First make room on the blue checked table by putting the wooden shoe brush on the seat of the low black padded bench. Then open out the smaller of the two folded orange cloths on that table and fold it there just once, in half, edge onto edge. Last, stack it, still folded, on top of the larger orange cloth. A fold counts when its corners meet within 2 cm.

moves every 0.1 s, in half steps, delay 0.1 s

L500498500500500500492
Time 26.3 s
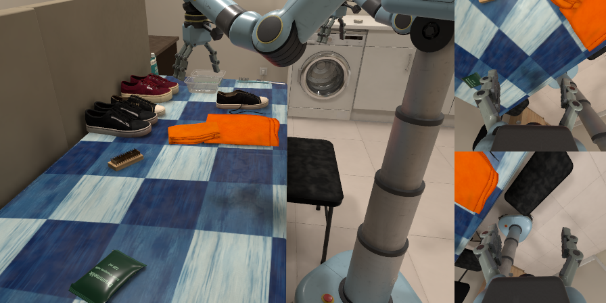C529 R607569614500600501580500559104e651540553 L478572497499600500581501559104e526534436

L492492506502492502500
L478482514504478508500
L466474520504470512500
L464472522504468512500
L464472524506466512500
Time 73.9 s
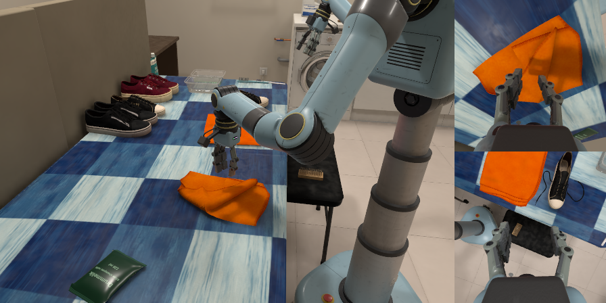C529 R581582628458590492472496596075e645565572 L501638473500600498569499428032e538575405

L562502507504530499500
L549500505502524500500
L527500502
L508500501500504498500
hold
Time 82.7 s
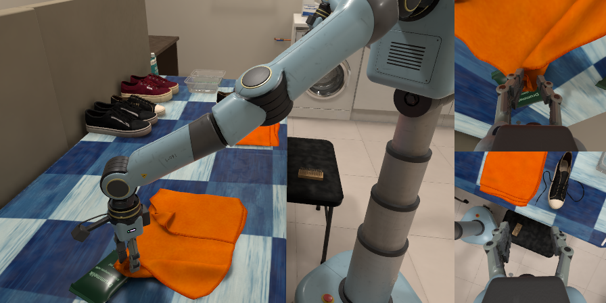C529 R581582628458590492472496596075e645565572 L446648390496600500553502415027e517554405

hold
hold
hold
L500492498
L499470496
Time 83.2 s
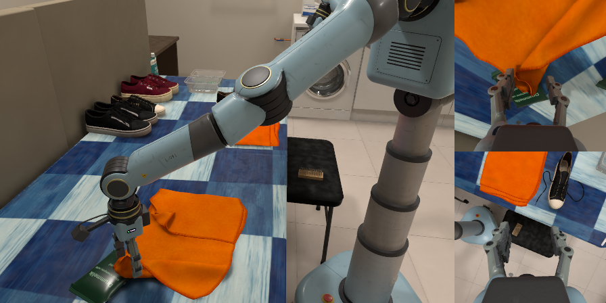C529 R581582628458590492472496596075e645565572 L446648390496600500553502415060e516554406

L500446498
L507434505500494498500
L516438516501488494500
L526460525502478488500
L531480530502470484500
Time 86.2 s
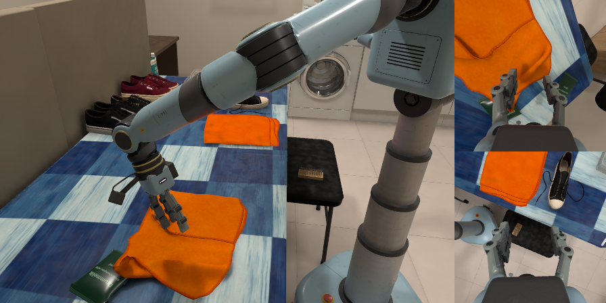C529 R581582628458590492472496596075e645565572 L471629400533593486559468426050e517532390

L500500484507534495500
L500500484507534495500
L500500486507534495500
L502500486507534495500
L502500486507534495500
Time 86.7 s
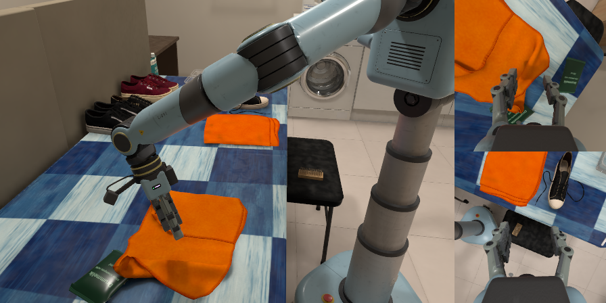C529 R581582628458590492472496596075e645565572 L471629396533593483532472409050e517533390

L500498486507534493500
L498498486509534493500
L500500486509534493500
L502500484507534493500
L502498484507534493500
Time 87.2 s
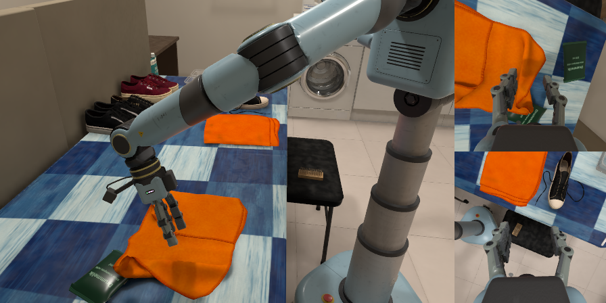C529 R581582628458590492472496596075e645565572 L471629392533592479500478402050e517533390

L500498486507530493500
L501500492503518495500
hold
L500500500500502500500
L500498500
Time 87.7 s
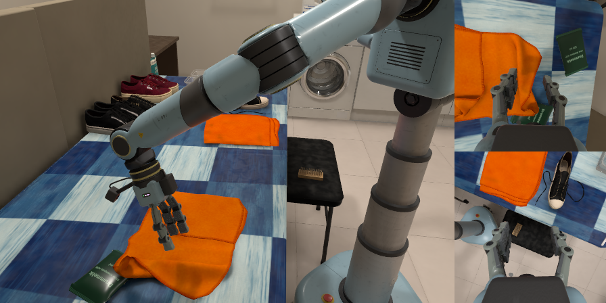C529 R581582628458590492472496596075e645565572 L471629390533592476482482403051e517533390

hold
hold
L501520504507496509500
L501542510515494518500
L503554510517490522500
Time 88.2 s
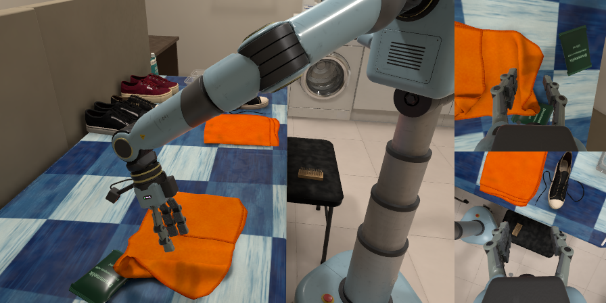C529 R581582628458590492472496596075e645565572 L471632390529594480483484403050e517532389

L501552510520488523500
L499546506520488525500
L498540502516486524500
L498536498511488521500
L500536498509492517500
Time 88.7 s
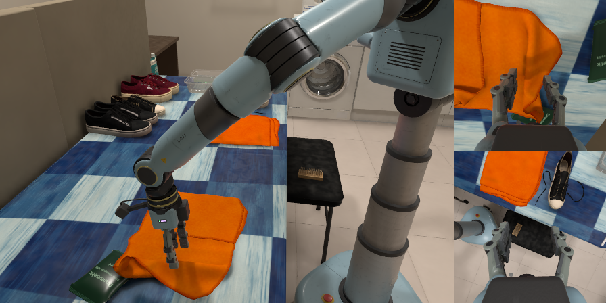C529 R581582628458590492472496596075e645565572 L471645392510599497496497400050e520531386

L500536498506496511500
L500536500501498508500
L500536500501500506500
L500532500501500506500
L500520500
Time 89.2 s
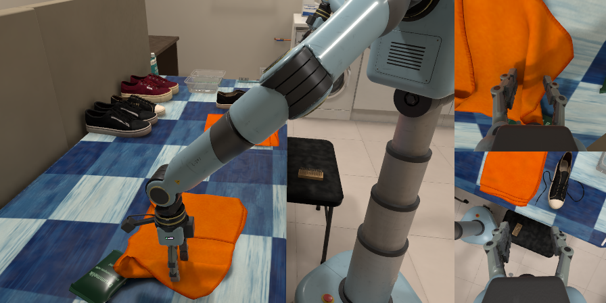C529 R581582628458590492472496596075e645565572 L471654392502600501499501400050e526541384

hold
hold
L500508500500500500497
L500508500500500500509
hold
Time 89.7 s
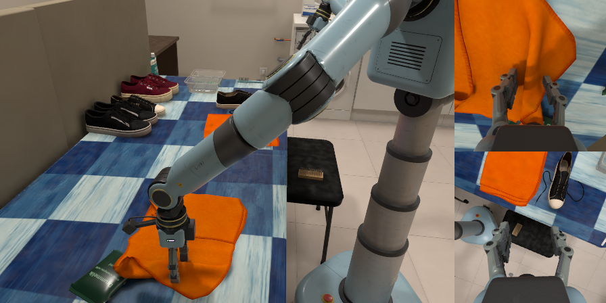C529 R582582628458590492472496596075e645565572 L471655392500600500499500400048e527543384

hold
hold
hold
L502510498500500500540
L502514500500500500540
L502516500500500500540
